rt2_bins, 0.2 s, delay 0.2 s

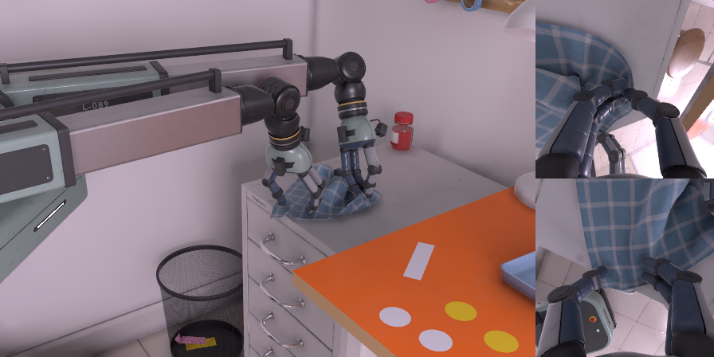R 535 407 685, 11 25 -96, 97 -26 5, 46, tips 0 -32 146, 12 30 147, -12 31 147. L 668 449 704, 24 -38 -89, 65 -62 44, 0, tips 0 7 146, 12 -5 147, -12 -4 147. Camera 700 -689 1271, -18 88 -44, 98 20 0

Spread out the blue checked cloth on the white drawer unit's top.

0 128 128 128 128 128 128 162 128 128 128 128 128 128 128 128 128 128 128 128 128 128 128 255 128 128 128 128 128 128 128 128 128
